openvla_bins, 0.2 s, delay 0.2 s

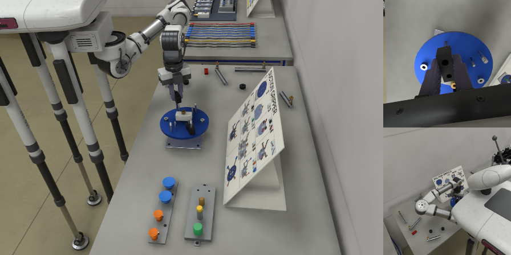R -57 -120 1195, 5 77 64, 93 -28 26, 20. Base. Camera 820, -5 -77 -63

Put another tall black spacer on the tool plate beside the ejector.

128 130 129 128 128 128 0 128 128 128
